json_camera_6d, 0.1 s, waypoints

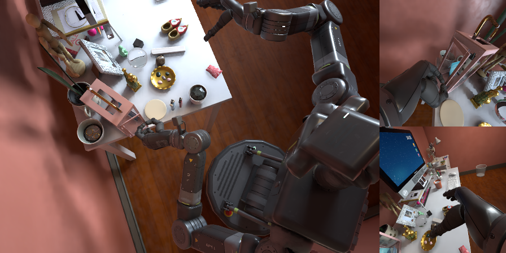R 44 -323 811, -80 22 55, -15 -97 17, 96, tips 15 -12 123, 21 106 124, 4 106 125, -13 107 122, -28 104 102. L -163 -11 947, -50 -56 66, 81 -57 13, 0, tips 17 -35 106, 19 -52 108, 6 -44 69, -10 -41 61, -21 -40 55. Camera 1005, 0 -21 -98
{"right": {"position": [0.044, -0.323, 0.811], "rotation": [-0.574, -0.052, -0.817, -0.154, -0.974, 0.169], "gripper": 0.096, "thumb": [0.015, -0.012, 0.123], "index": [0.021, 0.106, 0.124], "middle": [0.004, 0.106, 0.125], "ring": [-0.013, 0.107, 0.122], "little": [-0.028, 0.104, 0.102]}, "left": {"position": [-0.163, -0.011, 0.947], "rotation": [-0.310, -0.601, -0.737, 0.810, -0.573, 0.126], "gripper": 0.000, "thumb": [0.017, -0.035, 0.106], "index": [0.019, -0.052, 0.108], "middle": [0.006, -0.044, 0.069], "ring": [-0.010, -0.041, 0.061], "little": [-0.021, -0.040, 0.055]}}

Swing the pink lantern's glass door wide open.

{"right": {"position": [0.043, -0.323, 0.811], "rotation": [-0.573, -0.051, -0.818, -0.153, -0.974, 0.168], "gripper": 0.096, "thumb": [0.015, -0.012, 0.123], "index": [0.021, 0.106, 0.124], "middle": [0.004, 0.106, 0.125], "ring": [-0.013, 0.107, 0.122], "little": [-0.028, 0.104, 0.102]}, "left": {"position": [-0.159, -0.003, 0.945], "rotation": [-0.254, -0.631, -0.733, 0.877, -0.470, 0.100], "gripper": 0.001, "thumb": [0.017, -0.036, 0.105], "index": [0.019, -0.050, 0.107], "middle": [0.006, -0.044, 0.068], "ring": [-0.010, -0.041, 0.061], "little": [-0.021, -0.040, 0.055]}}
